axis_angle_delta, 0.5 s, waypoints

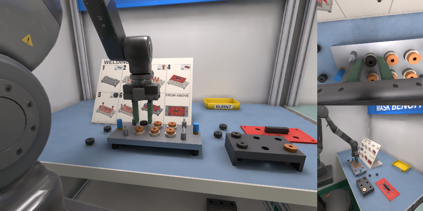R 470 -14 68, 0 0 -100, 11 -99 0, 35. Base. Camera -9 -212 265, 92 28 -28, 28 -96 -2

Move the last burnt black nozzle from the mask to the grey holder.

position: 0.0 -0.1 -0.4; rotation: 0.72 -0.69 -0.03 0.2; gripper: 0.0
base: 0.0 0.0 0.0
